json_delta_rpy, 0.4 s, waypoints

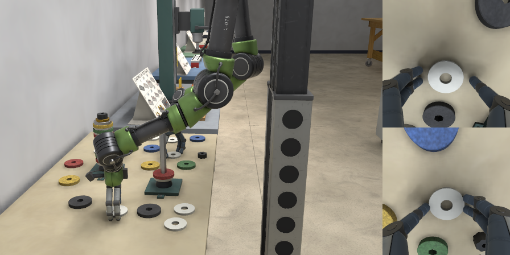R 316 -276 18, 0 0 -100, -62 -79 0, 61, tips 0 -39 146, 12 39 146, -12 39 147. L 428 230 16, 0 1 -100, 14 -99 -1, 86, tips 0 52 145, 12 -51 146, -12 -51 147. Base. Camera 82 1358 631, 9 -95 -29, -100 -9 -1

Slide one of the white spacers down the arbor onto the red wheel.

{"right": {"position": {"x": 0.6, "y": -0.2, "z": 14.5}, "grip": 0.37, "thumb": {"thumb_x": 0.0, "thumb_y": 4.1, "thumb_z": -0.2}, "index": {"index_x": 0.0, "index_y": -3.4, "index_z": -0.1}, "middle": {"middle_x": 0.0, "middle_y": -3.7, "middle_z": -0.2}}, "left": {"position": {"x": -0.5, "y": -0.1, "z": -1.3}, "rotation": {"roll": -0.4, "pitch": 0.0, "yaw": -0.1}, "grip": 0.68, "thumb": {"thumb_x": 0.0, "thumb_y": -0.1, "thumb_z": 0.0}, "index": {"index_x": 0.0, "index_y": -0.3, "index_z": 0.6}, "middle": {"middle_x": 0.0, "middle_y": 2.0, "middle_z": 0.0}}, "base": {"forward": -0.2, "left": 0.0, "turn_left": 0.0}}
